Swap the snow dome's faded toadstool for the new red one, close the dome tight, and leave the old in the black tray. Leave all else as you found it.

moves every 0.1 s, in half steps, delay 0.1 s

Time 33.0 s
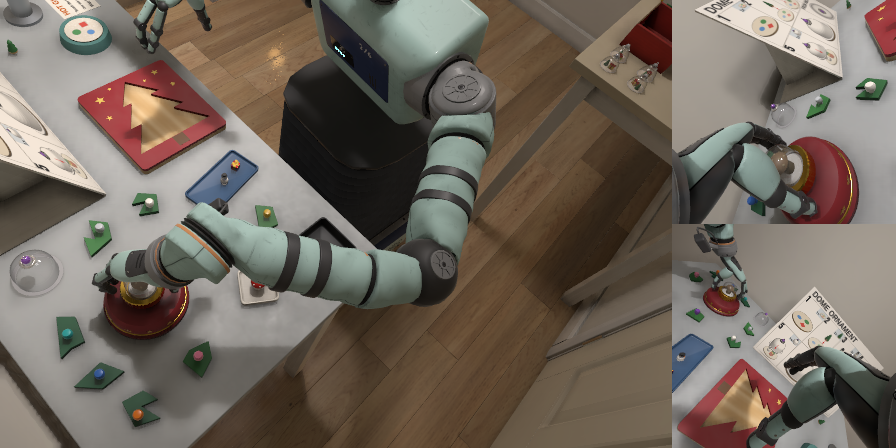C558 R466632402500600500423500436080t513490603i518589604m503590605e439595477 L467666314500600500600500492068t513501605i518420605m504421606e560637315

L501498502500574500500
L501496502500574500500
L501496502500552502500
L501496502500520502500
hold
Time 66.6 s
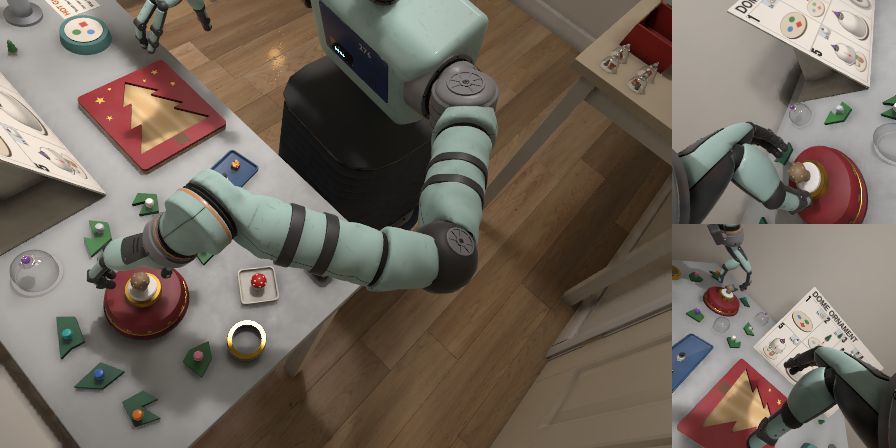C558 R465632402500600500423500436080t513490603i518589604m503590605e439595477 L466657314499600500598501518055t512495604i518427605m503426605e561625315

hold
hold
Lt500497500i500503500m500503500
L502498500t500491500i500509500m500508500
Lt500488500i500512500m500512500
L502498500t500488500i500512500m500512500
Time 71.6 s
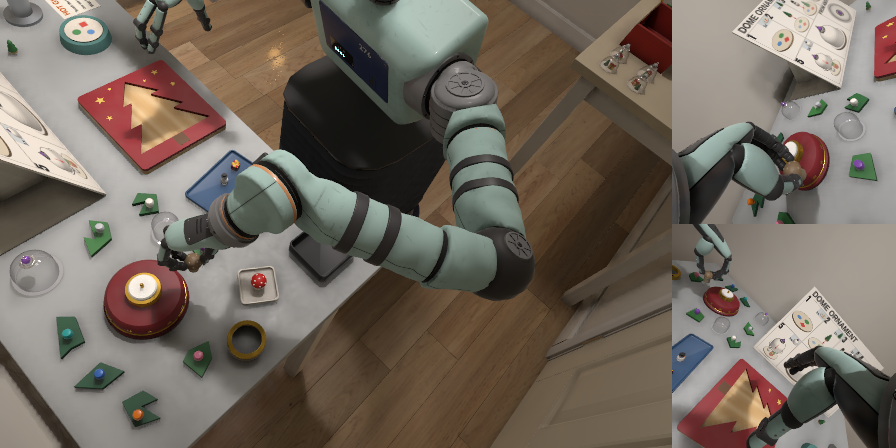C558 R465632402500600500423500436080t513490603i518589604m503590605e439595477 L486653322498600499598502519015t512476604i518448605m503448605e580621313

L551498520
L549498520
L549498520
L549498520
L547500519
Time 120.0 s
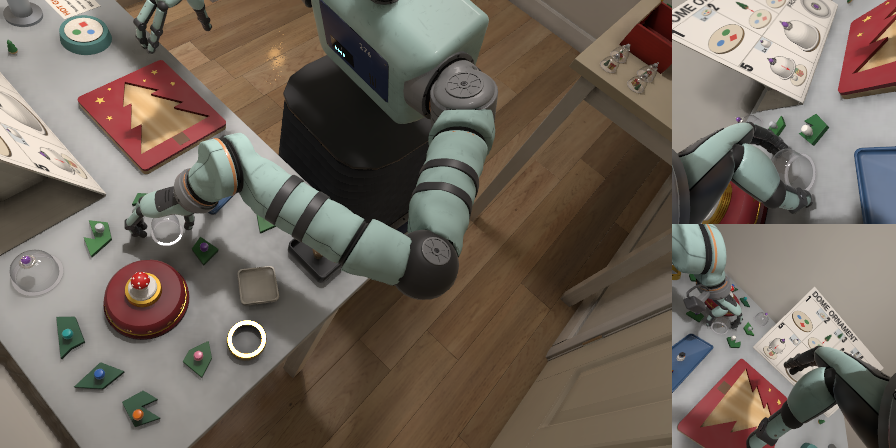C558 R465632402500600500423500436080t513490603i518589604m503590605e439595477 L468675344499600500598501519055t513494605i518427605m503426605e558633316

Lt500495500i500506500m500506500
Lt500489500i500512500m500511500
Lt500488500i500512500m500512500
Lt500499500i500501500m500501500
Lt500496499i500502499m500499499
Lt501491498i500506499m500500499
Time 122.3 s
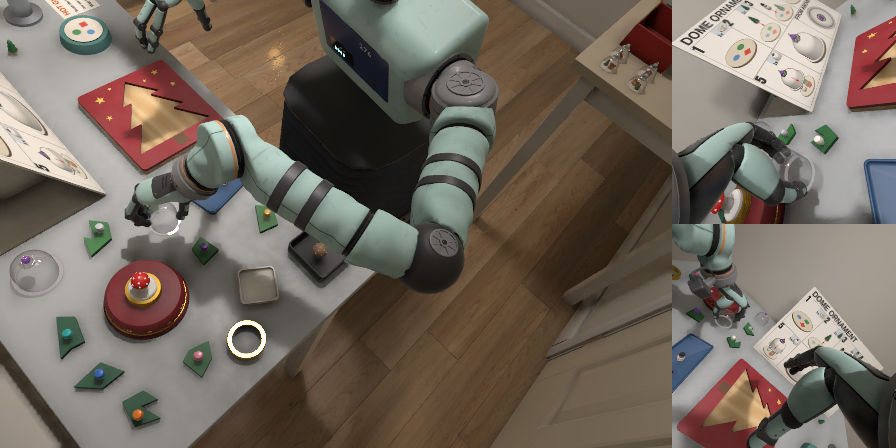C558 R465632402500600500423500436080t513490603i518589604m503590605e439595477 L468665344499600500598501519036t513485604i518437606m503437605e558626316

L501466488
L502466484
L500466482
L500468482
L502470482
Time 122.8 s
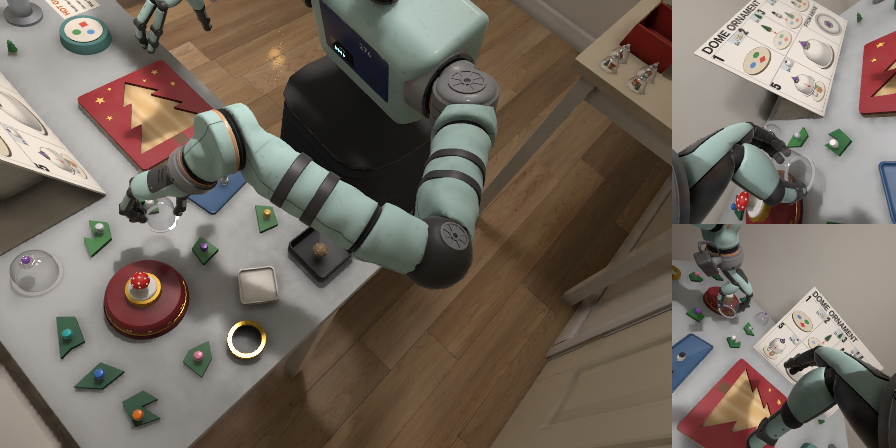C558 R465632402500600500423500436080t513490603i518589604m503590605e439595477 L468657340499600500598501519036t513485604i518437606m503437605e559623316

L501476478
L498480473
L497484470
L497486468
L498486467
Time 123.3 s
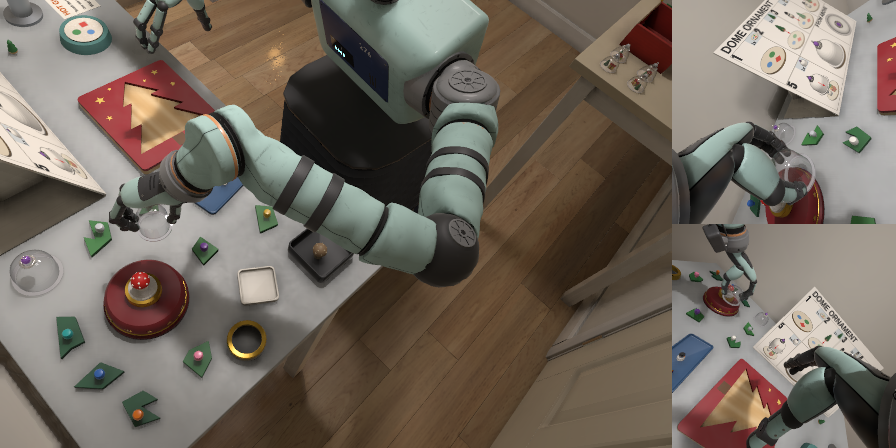C558 R465632402500600500423500436080t513490603i518589604m503590605e439595477 L468652333499600500598501519036t513485604i518437606m503437605e560621316

L500486467
L500490467
L499494469
L499496469
L500498467
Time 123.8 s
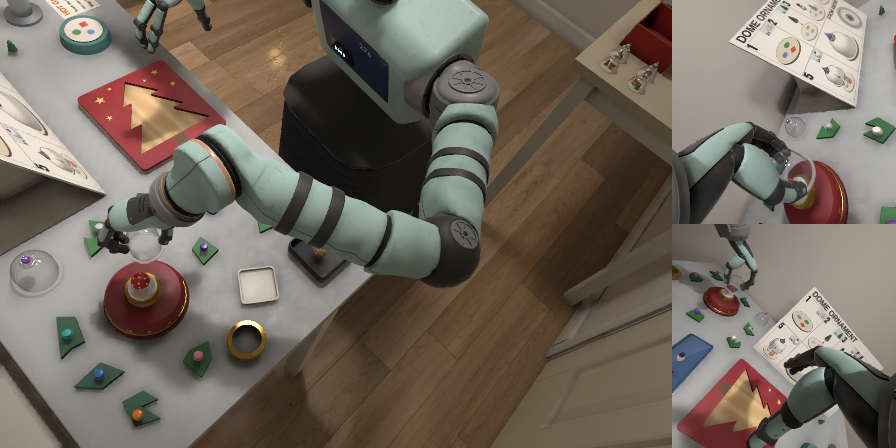C558 R465632402500600500423500436080t513490603i518589604m503590605e439595477 L467649323499600500598501519036t513485604i518437606m503437605e561622316

L498500465
L498500467
L500506482
L501514496
L501516502
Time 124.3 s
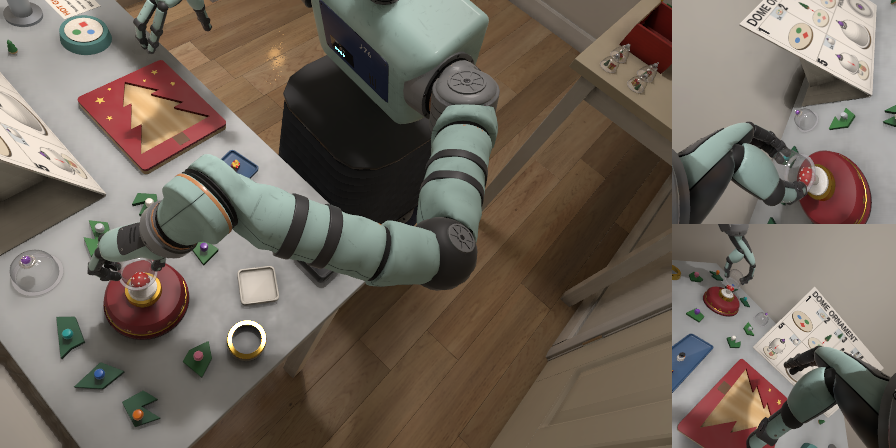C558 R465632402500600500423500436080t513490603i518589604m503590605e439595477 L466651314499600500598501519035t513485604i518437606m503437605e560623316

L501518502
L501518502
L500516502
L501518502
L503518503
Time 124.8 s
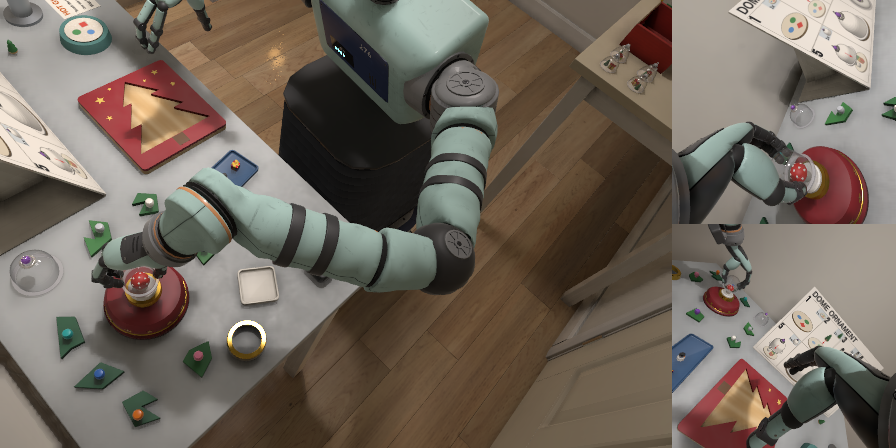C558 R465632402500600500423500436080t513490603i518589604m503590605e439595477 L466657314499600500598501519035t513485604i518437606m503437605e561627315

L501508502
L502500500
hold
Lt500489498m500504498
hold
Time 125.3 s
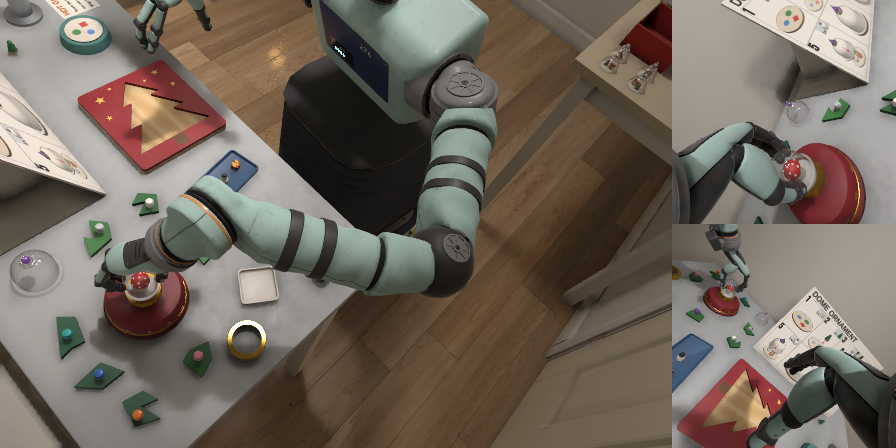C558 R465632402500600500423500436080t513490603i518589604m503590605e439595477 L466659314499600500598501519035t513485604i518437606m503437605e561628315

L501500502t500491499i500508499m500503499
L501502502t501492499i500506499m501502500
L501502502
L502500500
L502500500
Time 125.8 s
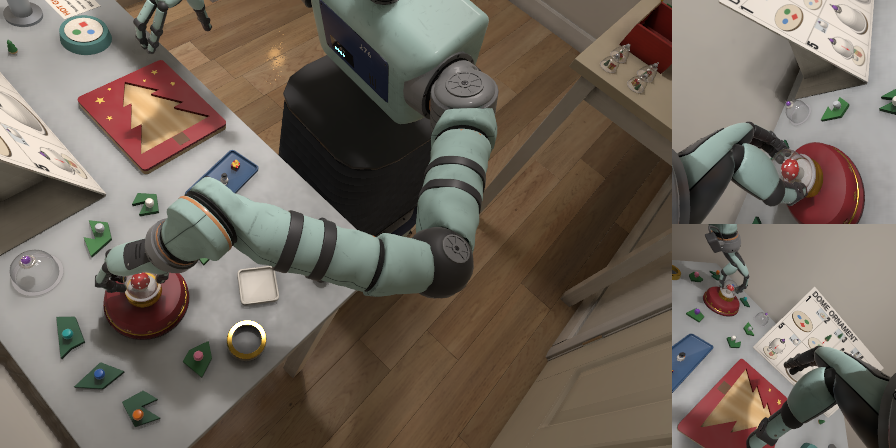C558 R465632402500600500423500436080t513490603i518589604m503590605e439595477 L466660315499600500598501519036t512486604i518437606m504437605e561628315

L501502502
L501502502
L501500502
L501500502
L501502502
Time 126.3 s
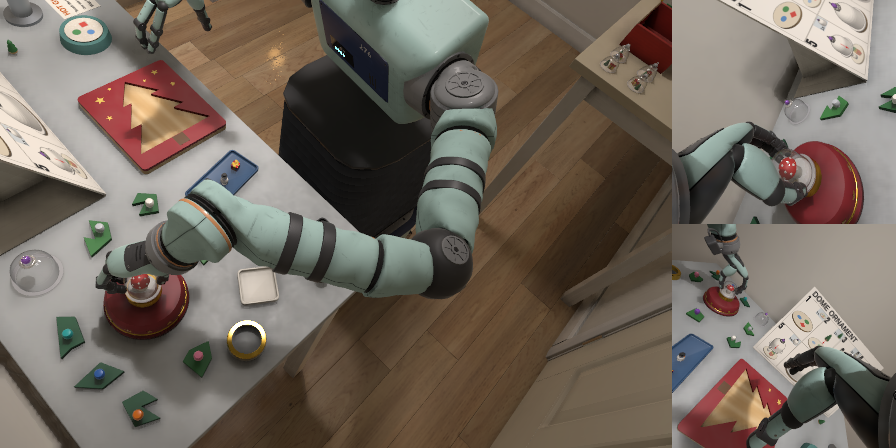C558 R465632402500600500423500436080t513490603i518589604m503590605e439595477 L466662315499600500598501519036t512486604i518437605m504437605e561629315

hold
L501500502
hold
L501500502
L501500502t502490499i499507499m500503499
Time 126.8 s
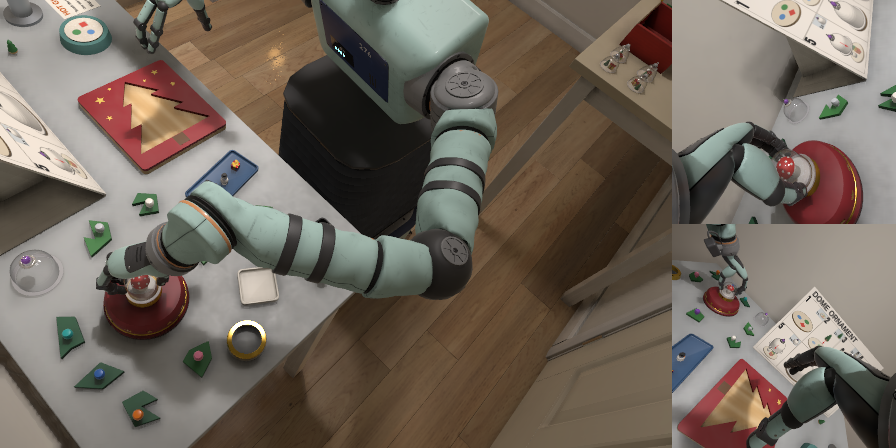C558 R466632402500600500423500436080t513490603i518589604m503590605e439595477 L466663315499600500598501519036t512486604i518437605m504437605e562629315

L501496502t502488499i499508499
Lt502488498m500504499
Li500509498
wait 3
Lt501490499i499507499m500503499
Lt500496500i500502500m500501500
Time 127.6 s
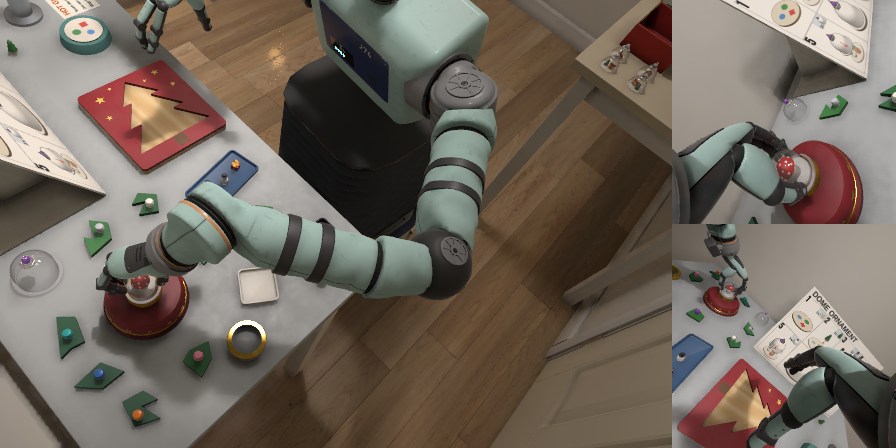C558 R466632402500600500423500436080t513490603i518589604m503590605e439595477 L466663315499600500598501519039t512487605i518435605m503436605e561629315

Lt500501500i500499500m500499500
Lt500501500i500499500m500499500
Lt500502500i500498500m500498500
Lt500502500i500498500m500497500
Lt501505500i500495500m500495500
Lt501509500i500490500m500490500
Lt500512500i500487500m500487501
hold
Lm500495500
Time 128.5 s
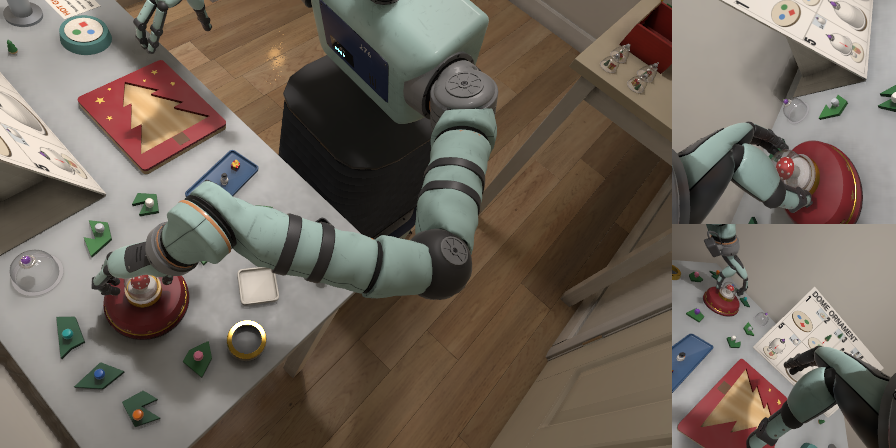C558 R465632402500600500423500436080t513490603i518589604m503590605e439595477 L466663315499600500598501519058t513496605i518425606m503426605e561629315

hold
hold
hold
L502482500
L502470500
L503464503
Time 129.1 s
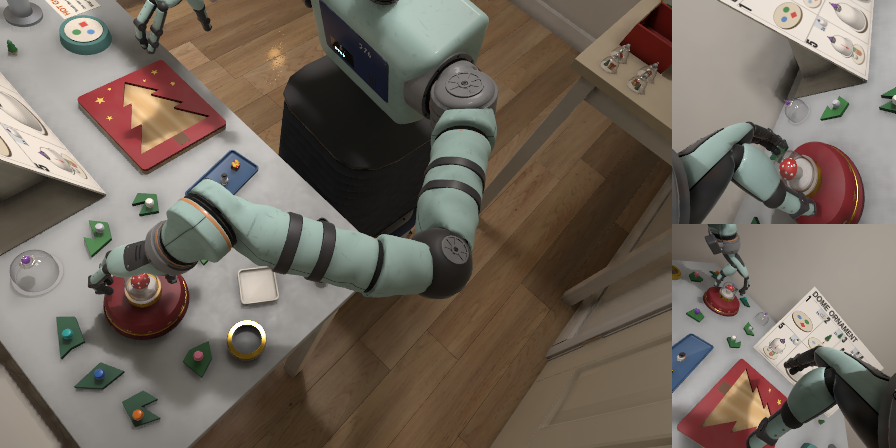C558 R465632402500600500423500436080t513490603i518589604m503590605e439595477 L466660314499600500598501519068t512501605i518420605m503421605e561629315

L503464503
L501464502
L506468501500498500500
L520478494500488500500
L534486488500478500500
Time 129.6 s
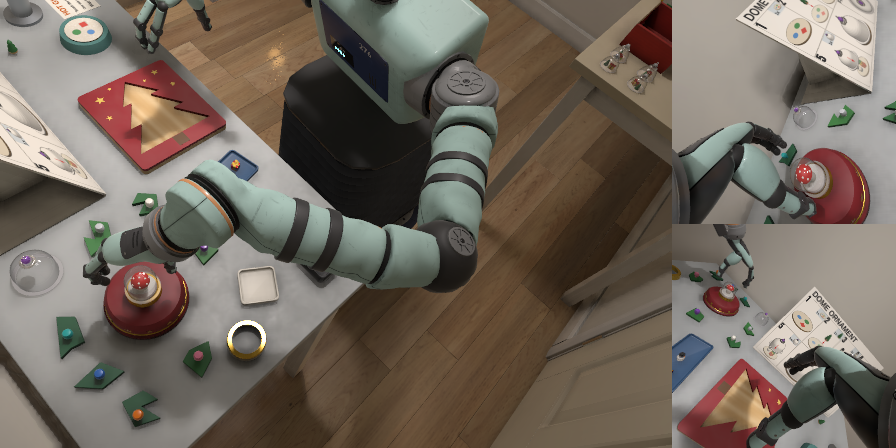C558 R465632402500600500423500436080t513490603i518589604m503590605e439595477 L468652314499600500597501523068t512501605i518420605m503421605e562624315

L543488484500474500500
L545492484500472500500
L543502484500472500500
L543508484500472498500
L545512484500472498500
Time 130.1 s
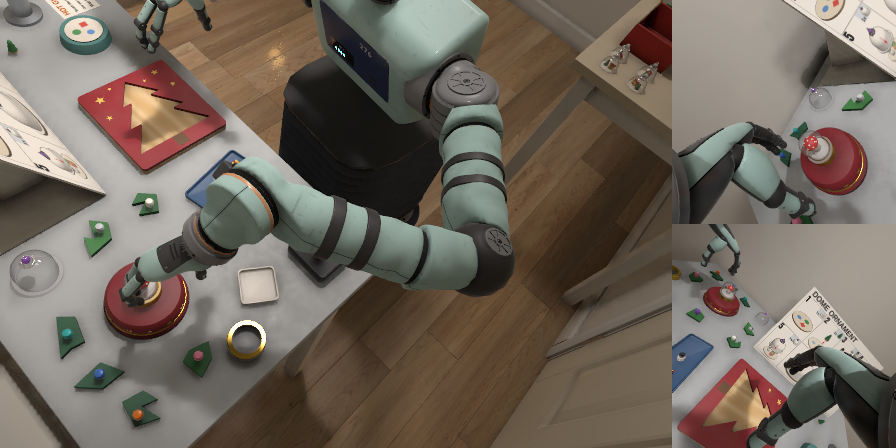C558 R466632402500600500423500436080t513490603i518589604m503590605e439595477 L478652310498600499589502545068t512501605i518420605m503421605e571621313

L546512486500472500500
L546512488500470500500
L544512488500470498500
L544512488499472498500
L544514488500472500500
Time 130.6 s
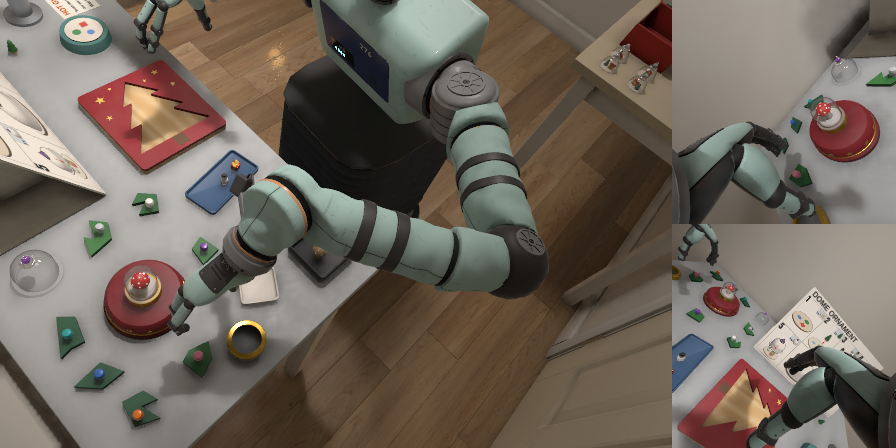C558 R466632402500600500423500436080t513490603i518589604m503590605e439595477 L491656305499600499571501570068t512501605i518420605m503421605e583619313

L538520488500476500500
L529528491500480498500
L524530493500482498500
L525530492500482500500
L527530492500482500500
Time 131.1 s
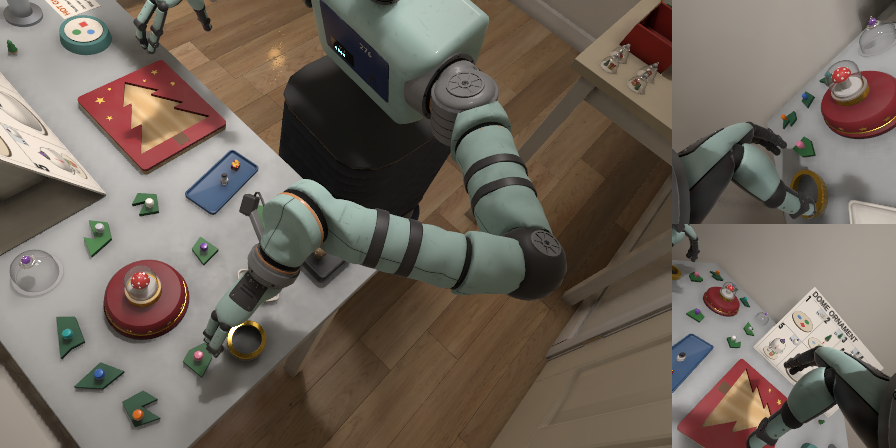C558 R465632402500600500423500436080t513490603i518589604m503590605e439595477 L499664303499600499557501582068t512501605i518420605m503421605e587620313

L524528493500484500500
L515526497
L506524499
L502526500500498498500
L500524502
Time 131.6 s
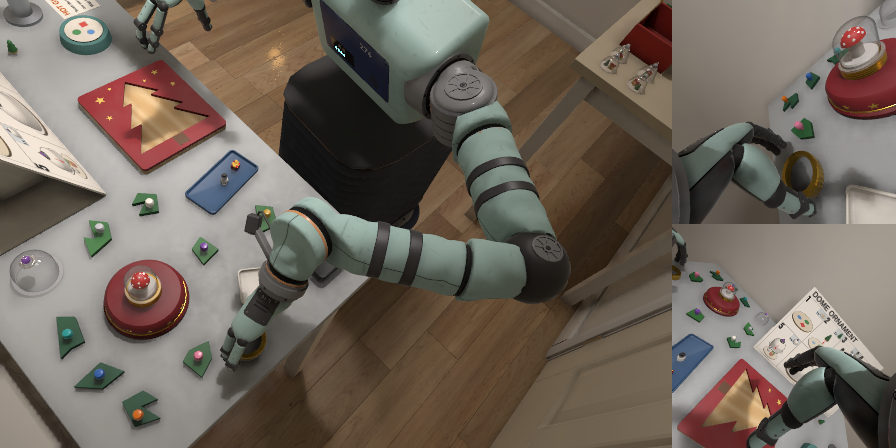C558 R466632402500600500423500436080t513490603i518589604m503590605e439595477 L503672301499600499549501587068t512501605i518420605m503421605e590622313

L501516502
L501508502
L501502502
L501502502
hold
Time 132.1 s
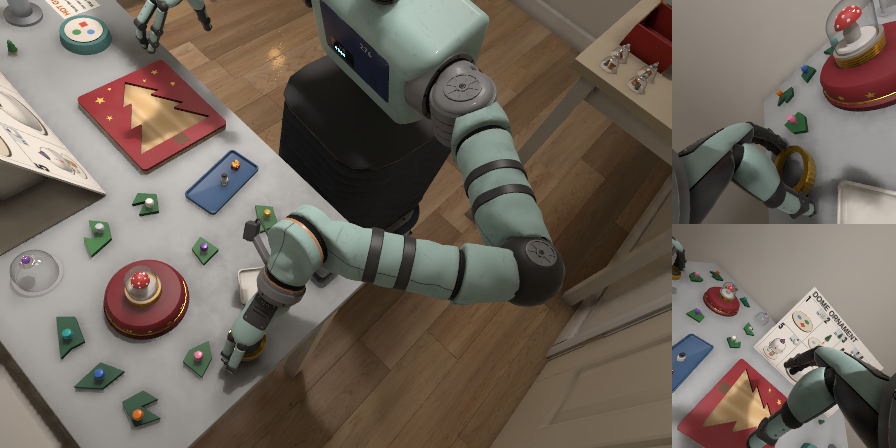C558 R466632402500600500423500436080t513490603i518589604m503590605e439595477 L503677301500600499548500587068t512501605i518420605m503421605e590624313

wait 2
L500496500t501495500i500505500m500506500
Lt501490500i500511500m500511500
Lt500489500i500510500m500507500
Lt500496500i500504500m500505500
Lt500497500i500502500m500501500
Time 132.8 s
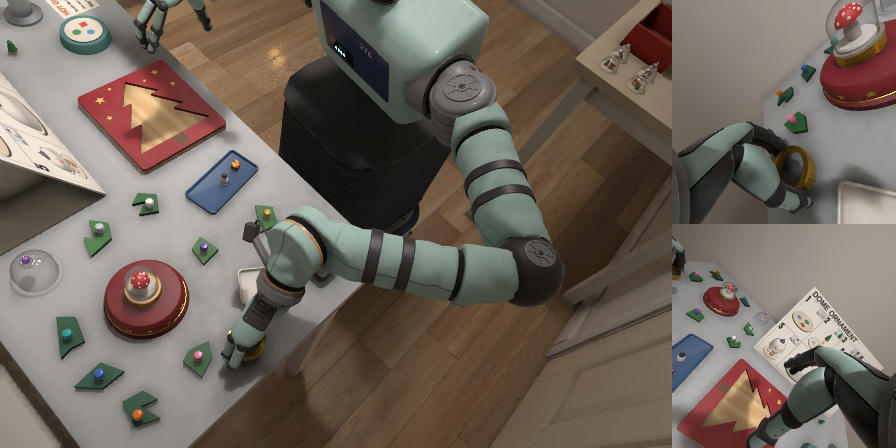C558 R466632402500600500423500436080t513490603i518589604m503590605e439595477 L503677301500600500548500587053t513494605i518428605m503429605e590624313

Lt501485499i499510499m500505499
Lt502474496i499517498m500508498
Lt502471495i499518497m500510498
Lt502470494i500521497m501512498
Lt501472495i500520497m501511498
Lt501474495i499519497
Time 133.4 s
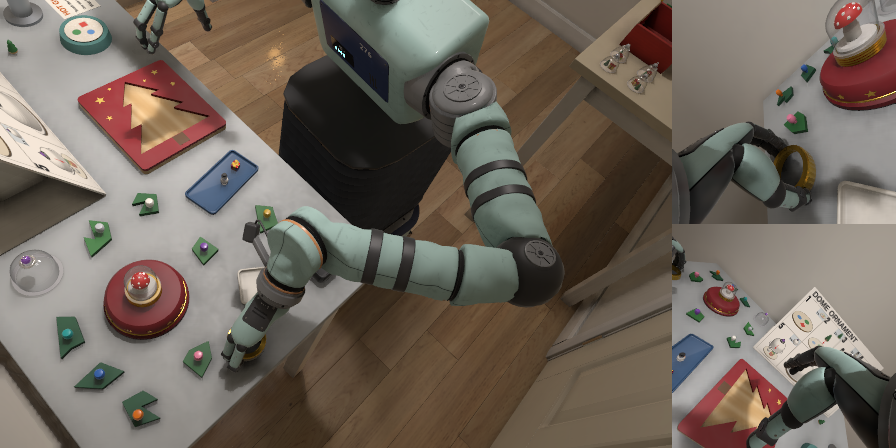C558 R466632402500600500423500436080t513490603i518589604m503590605e439595477 L503677301500600500548500587050t513492605i518429605m503430605e590624313

Lt501475496i499517498m500509499
Lt501477497i499516498
Lt501480498i499514499m500508499
Lt501482498i499512499m500507499
hold
Lt501479498i500513499
Lt501478497i500514498
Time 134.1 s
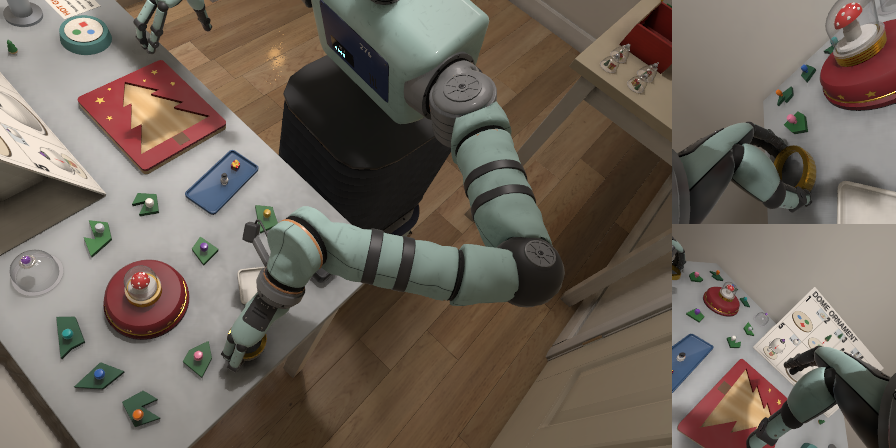C558 R466632402500600500423500436080t513490603i518589604m503590605e439595477 L503677301500600499548500587051t513493605i518430605m503430605e590624313

Lm501508498
L501492502t501477497i499515499
L501486504
L501478504t501478497m500508499
L500470502t502477497i499515498
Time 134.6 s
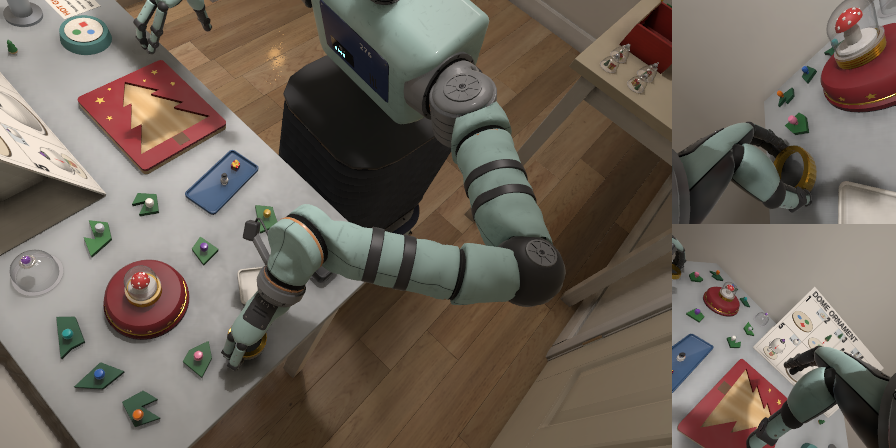C558 R466632402500600500423500436080t513490603i518589604m503590605e439595477 L503675301500600499548501587050t513493605i518430606m503430605e590624313

L500464502t502476497i499516498
L500462502
L496460501498494500500
L489458504498484500500
L484458508500476500500
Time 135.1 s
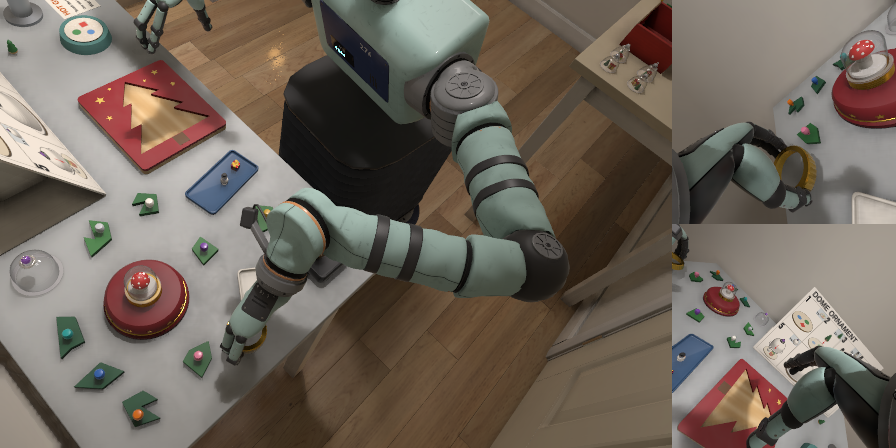C558 R466632402500600500423500436080t513490603i518589604m503590605e439595477 L502665301500600499543501590050t513493605i518430606m503430605e587620313

L481458510500472500500
L481458512500472500500e452476505
L481458510498474500500
L477464511498476500500
L470476515500478500500
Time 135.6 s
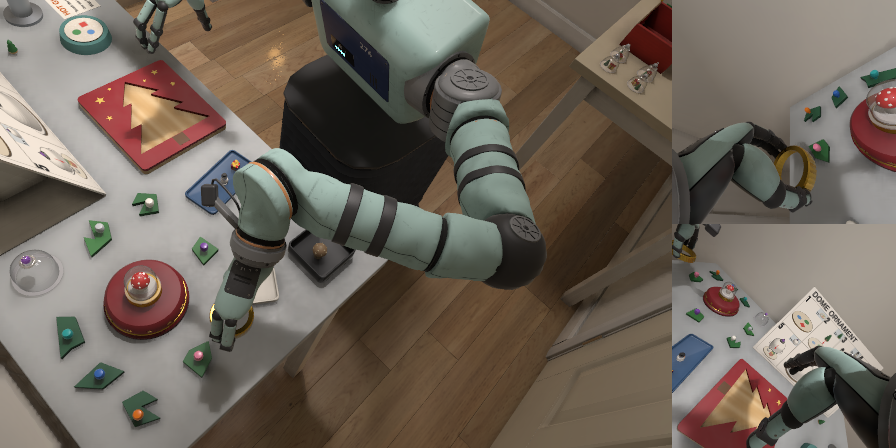C558 R466632402500600500423500436080t513490603i518589604m503590605e439595477 L495655303500600499519501598050t513493605i518430606m503431605e575614314

L465484516500478500500
L463486516500478500500
L463484516498480501500
L463482516498480501500
L463482516500478500500
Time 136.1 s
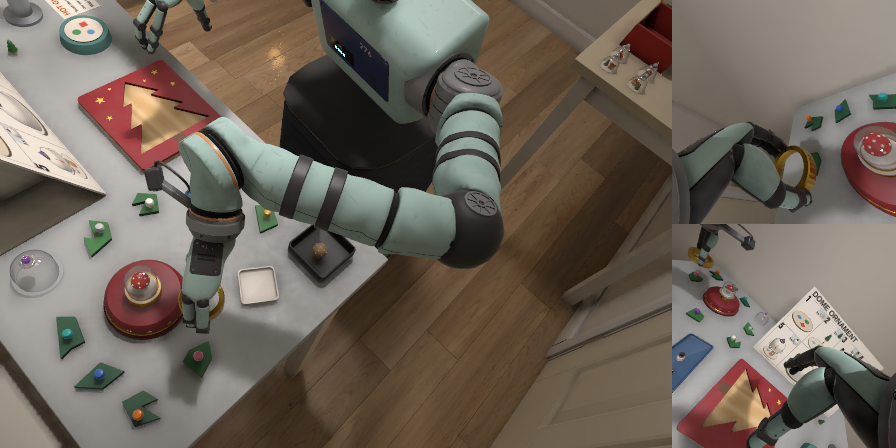C558 R465632402500600500423500436080t513490603i518589604m503590605e440595477 L486652306500600499500501600050t513493605i518430606m503431605e563610317

L465484516500478500500
L468488515500482502500
L468492515500484502500
L470494515498486500500t500476497
L472494516498486500500
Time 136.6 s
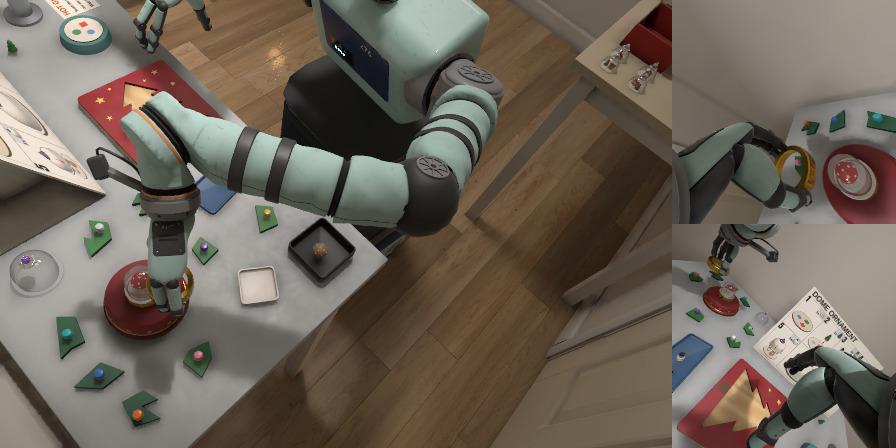C558 R465632402500600500423500436080t513490603i518589604m503590605e439595477 L475649310501600499481501598050t513493605i518430606m503431605e548606324

L474496514500486500500
L474498514500486502500
L472498514500486502500t502475496
L470498513500486500500
L479498511500490500500
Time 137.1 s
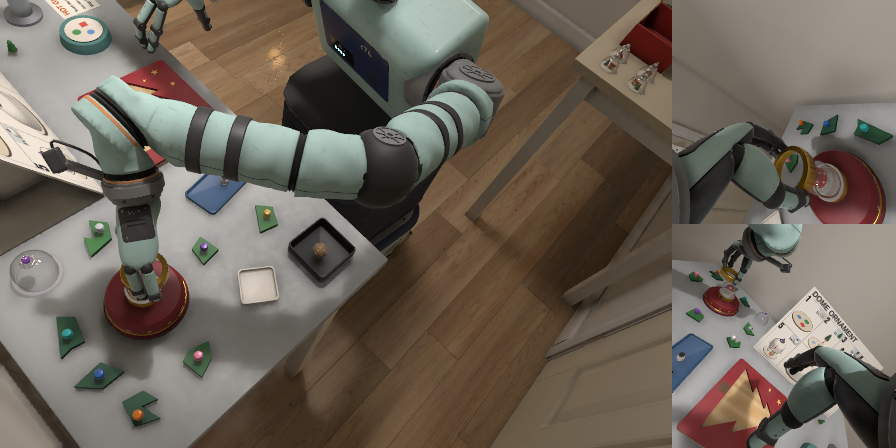C558 R465632402500600500423500436080t513490603i518589604m503590605e440595477 L467649313501600499468501595050t512493605i518430606m503430605e537606332

L492496506498496501500
hold
Lt502477497i500515498
hold
hold
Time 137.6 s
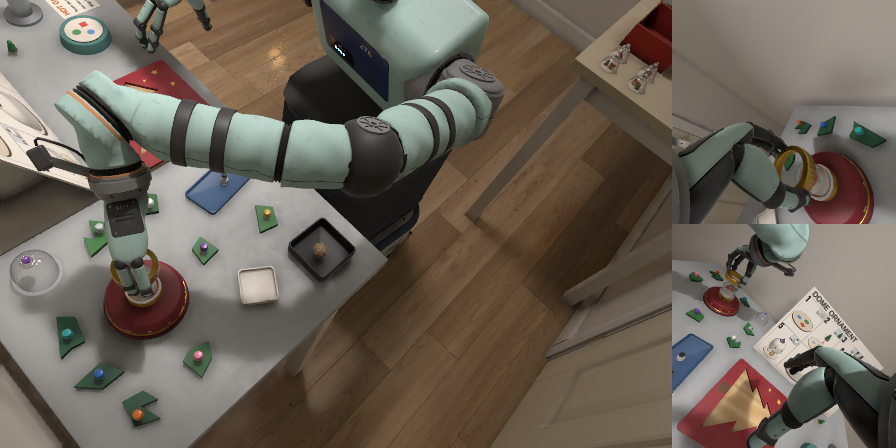C558 R465632402500600500423500436080t513490603i518589604m503590605e440595477 L464649314501600499465502593050t512493605i518430606m503430605e532606336

L504508501
L504518501t502478497i499514498
L504520501
L504518501
L504516501
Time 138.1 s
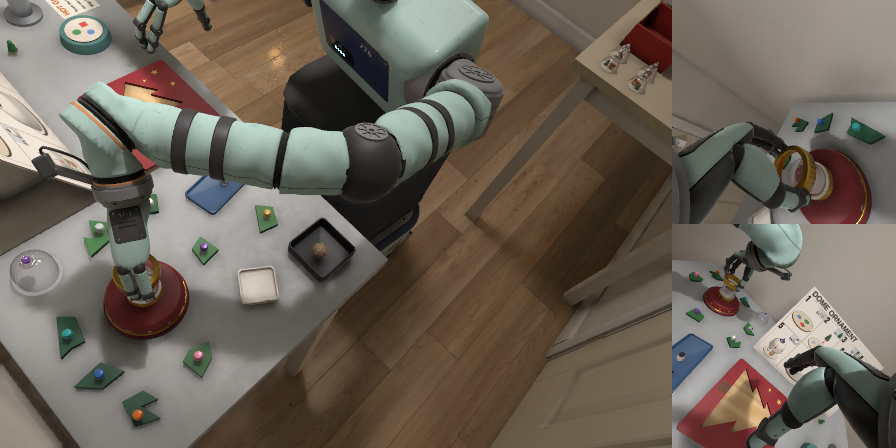C558 R465632402500600500423500436080t513490603i518589604m503590605e439595477 L464654314501600499465502594050t513493605i518430605m503430605e533608335

L504514501
hold
hold
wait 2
Lt502479498
hold
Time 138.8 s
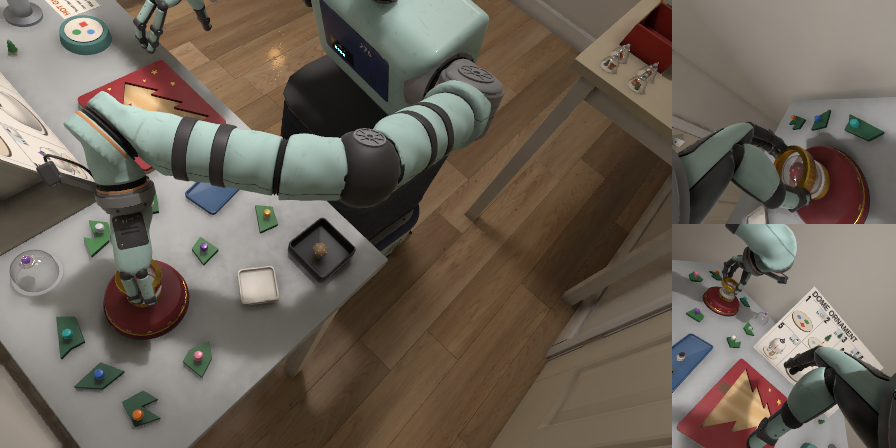C558 R465632402500600500423500436080t513490603i518589604m503590605e440595477 L465657314501600499465502594050t513493605i518430605m503430605e533609334

hold
L504500501t501478497
L504504501t501476496i499515498
L504506501
L503506503
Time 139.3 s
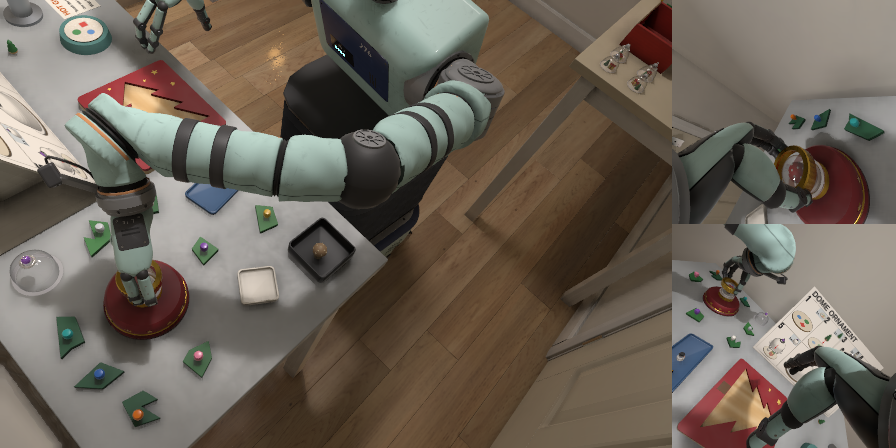C558 R465632402500600500423500436080t513490603i518589604m503590605e439595477 L465658314501600499465502594050t513493605i518430605m503431605e533610334

L503506503
L502506500t501478497i500514498
L502506500t500480498i500513499m501507499
L504508501t500481498i500512499m501506499
L504508501t500482498
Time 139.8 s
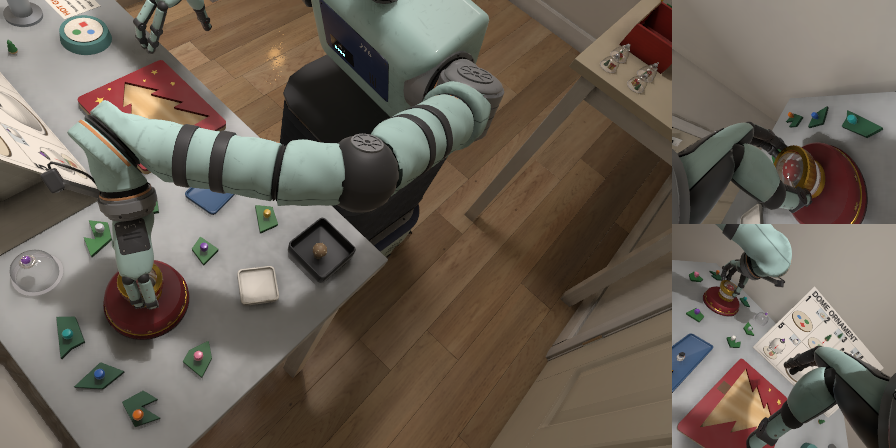C558 R465632402500600500423500436080t513490603i518589604m503590605e439595477 L465660314501600499465502594050t513494604i518430605m503431605e533611334

L503508503
L503506503
L502504500
L502502500
L502500500
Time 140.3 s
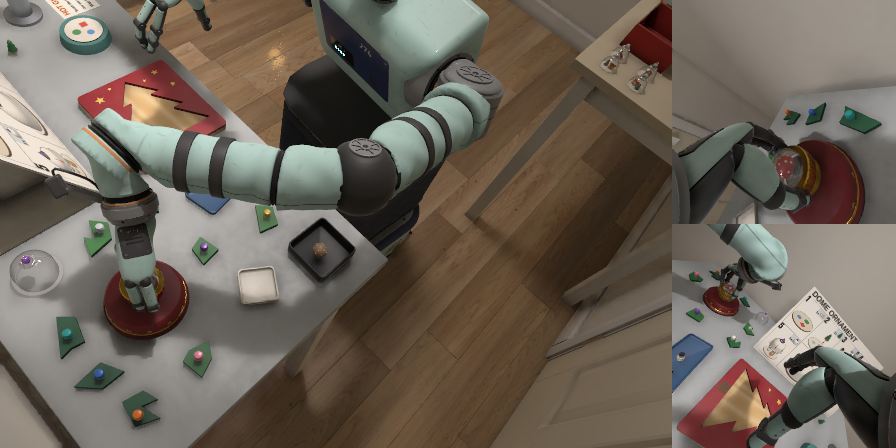C558 R465632402500600500423500436080t513490603i518589604m503590605e440595477 L465664314501600499465502594051t513494604i518430605m504430605e533613333

L504500501
L503500503
L503500503
L504500501t502481499
L502500500
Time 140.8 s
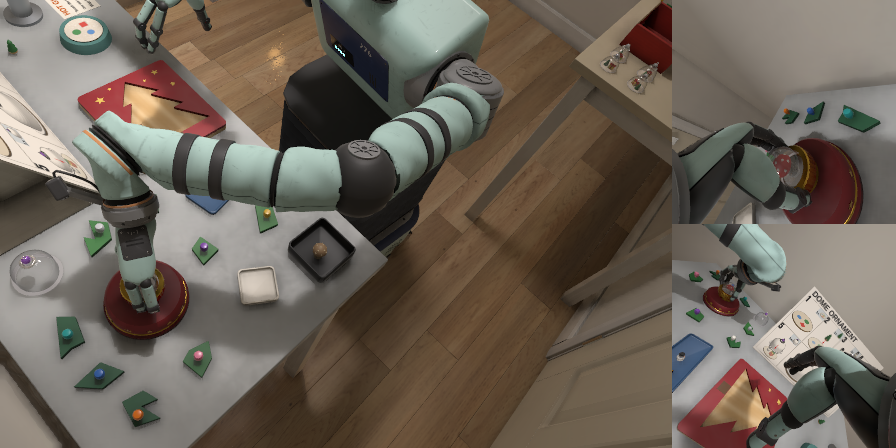C558 R465632402500600500423500436080t513490603i518589604m503590605e440595477 L465665314501600499465502594051t513494604i518430605m504430605e533613333

L503500503
Lt501477497i499514498m500508498
L503498503t501474496i499517498m500509498
L503500503t501473495i499518497
L503502503m500509498
L504496501t501475496i499517498
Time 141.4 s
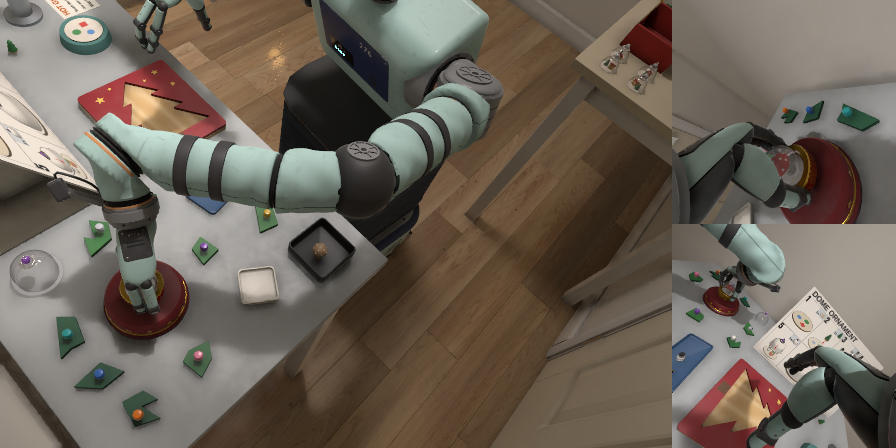C558 R465632402500600500423500436080t513490603i518589604m503590605e440595477 L465665314501600499465502594050t514493605i518430605m503431605e533614333

hold
hold
hold
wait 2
L503498503500522500500t500476497i499516498
L503498503500544500500t500478497i499515498m500508499
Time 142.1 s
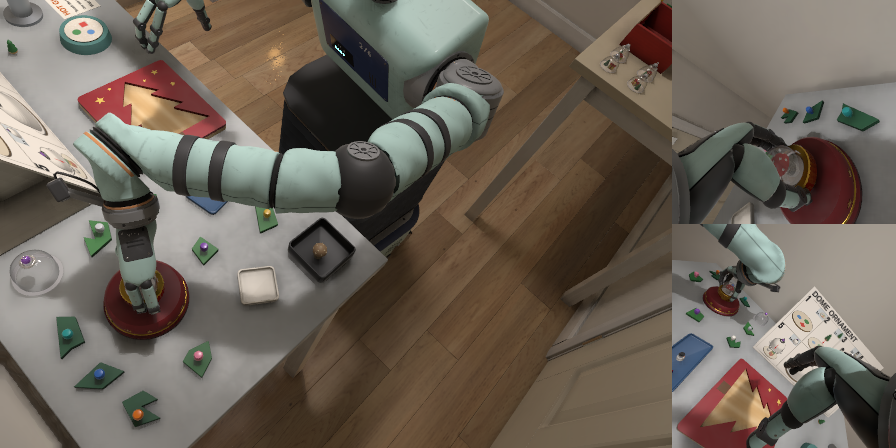C558 R465632402500600500423500436080t513490603i518589604m503590605e439595477 L465665314501600499467502594050t514493605i518430605m503431605e533614333

L504498501502550500500t500479497i499515498
L503498503502552500500i499514498
L501498502500552500500t499480498m501507499
L501498502500552500500
L503498503500554500500
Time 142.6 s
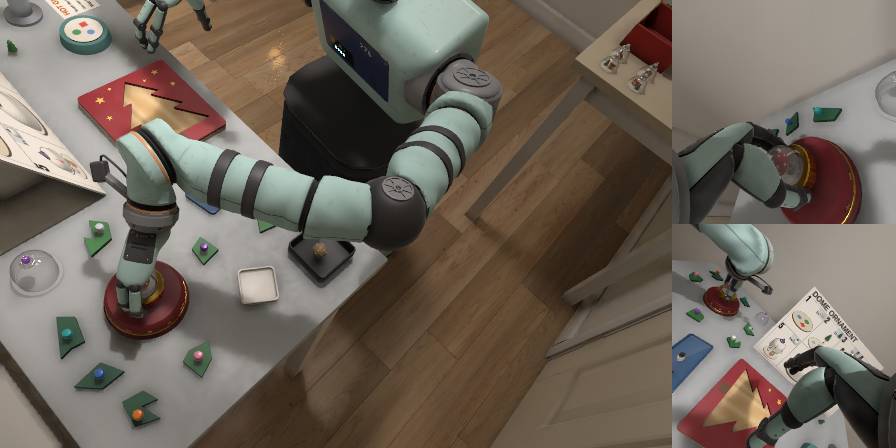C558 R465632402500600500423500436080t513490603i518589604m503590605e439595477 L465666314501600499515501599050t514493605i518429605m503430605e543617325

L504498501500554502500
L504498501501552502500
L503498503502552500500t499479497i499515498m500508498
L503498503500552500500
L503498503500554500500
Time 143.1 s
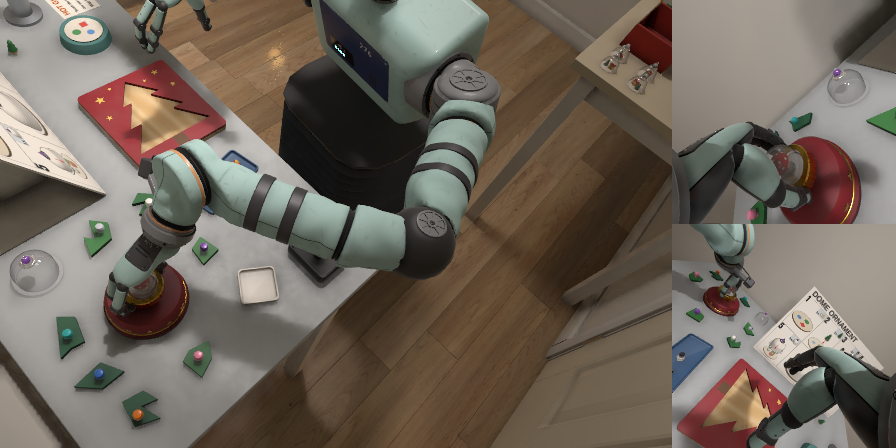C558 R465632402500600500423500436080t513490603i518589604m503590605e439595477 L466666314500600499565501576050t514492605i518429605m503430605e555623317

L503498503500554500500
L504498501500552500500
L504498501502552500500
L504498501502552500500
L504498501500552502500t498481498m501509499
